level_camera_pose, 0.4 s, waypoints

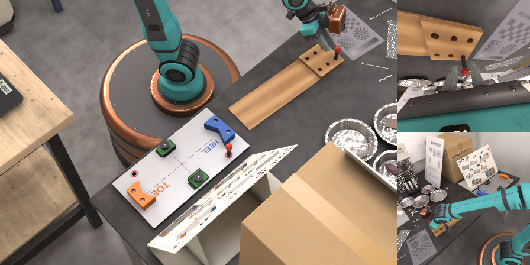R 369 1452 1185, 55 80 -26, 42 0 91, 29. Camera 1528, -3 86 51, 100 4 0
R592863546555580474542500591029

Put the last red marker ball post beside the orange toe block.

R599873543
